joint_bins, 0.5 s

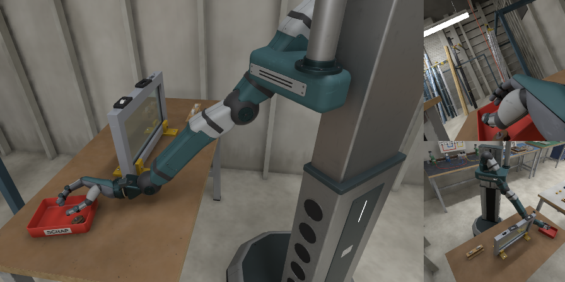R joints -70 133 2 -41 68, 278 702 789, -25 93 -27, 91 33 26, 30, tips 16 24 125, 21 69 126, 4 69 125. Torso joints 803. Base. Camera -412 619 1343, 74 -42 -53, -51 -86 -2

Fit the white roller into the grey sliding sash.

128 137 110 138 128 79 128 128 128 128 128 128 128 128 128 135 128 128 128
